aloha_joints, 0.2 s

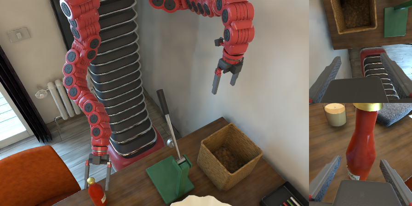R joints -16 -2 25 22 -1 -17 72, 602 -401 893, 67 -47 -58, -58 -82 0, 80. L joints 48 37 -29 4 21 -39 19, 655 169 1251, 0 0 -100, 0 -100 0, 80. Torso joints 844. Camera 1106 -394 1927, -57 33 -75, 50 86 -1
[0.830, 0.653, -0.511, 0.078, 0.374, -0.686, 0.340, 1.00, -0.286, -0.037, 0.441, 0.378, -0.017, -0.301, 1.250, 1.00, 0.844]

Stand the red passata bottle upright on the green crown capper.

[0.831, 0.653, -0.511, 0.078, 0.375, -0.687, 0.340, 1.00, -0.355, 0.003, 0.412, 0.301, -0.053, -0.242, 1.211, 1.00, 0.844]
